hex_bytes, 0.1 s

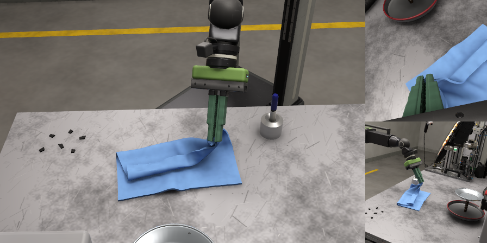R 45 663 668, -11 77 -63, -95 10 29, 4. Camera 756, -2 68 73, 100 4 0

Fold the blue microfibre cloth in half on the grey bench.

8047FA80A7F67F37CBFFF
